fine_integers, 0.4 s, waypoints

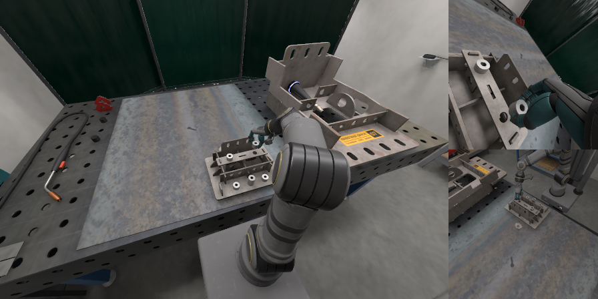R 437 -148 148, 0 0 -100, 94 35 0, 24, tips 13 21 104, 18 58 105, 3 57 104. Base. Camera 16 134 628, 65 -21 -73, -30 -95 0
43654,-14827,14765,17958,25767,-81,2374,1300,2130,10438,1807,5792,10494,300,5735,10448,0,0,0

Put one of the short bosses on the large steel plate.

51784,-10460,19124,19222,24857,-108,879,1409,3121,10213,1758,5146,10358,314,5577,10413,-2,-1,0
